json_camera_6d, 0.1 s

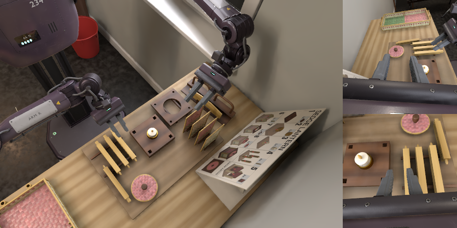R -189 65 906, 42 80 43, -74 58 -36, 25. L 70 -37 768, -65 76 6, -63 -58 51, 38. Base. Camera 943, 7 -46 -89
{"right": {"position": [-0.189, 0.065, 0.906], "rotation": [0.534, 0.170, -0.828, -0.735, 0.577, -0.355], "gripper": 0.025}, "left": {"position": [0.070, -0.037, 0.768], "rotation": [-0.423, -0.294, -0.857, -0.630, -0.584, 0.511], "gripper": 0.038}, "base": [0.000, 0.000, 0.000]}

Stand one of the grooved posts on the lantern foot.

{"right": {"position": [-0.204, 0.076, 0.914], "rotation": [0.535, 0.199, -0.821, -0.751, 0.556, -0.355], "gripper": 0.025}, "left": {"position": [0.047, -0.044, 0.759], "rotation": [-0.440, -0.403, -0.802, -0.540, -0.595, 0.595], "gripper": 0.038}, "base": [0.000, 0.000, 0.000]}
